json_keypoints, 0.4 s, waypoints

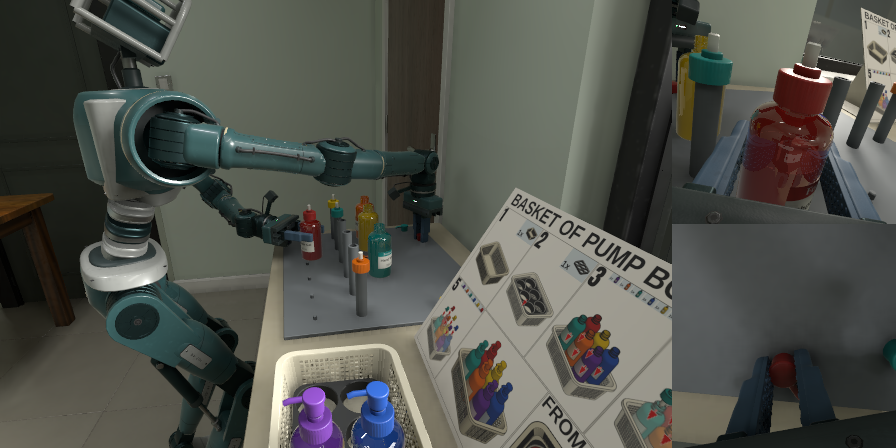R 627 -321 840, 0 0 -100, 13 99 0, 19. L 339 -227 895, 51 -86 0, -86 -51 0, 53. Base. Camera -114 -1010 1241, 52 78 -34, 82 -57 -4
{"right": {"points": [627.1, -320.6, 960.1, 624.6, -339.8, 840.1, 629.4, -301.5, 840.0]}, "left": {"points": [277.0, -124.1, 895.4, 307.4, -245.8, 895.0, 369.8, -208.5, 895.0]}, "base": [0.0, 0.0, 0.000]}

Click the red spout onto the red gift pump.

{"right": {"points": [616.1, -316.6, 1087.7, 610.5, -324.6, 967.7, 621.6, -307.8, 967.7]}, "left": {"points": [277.2, -124.3, 895.3, 311.8, -243.4, 895.1, 365.9, -211.1, 895.0]}}
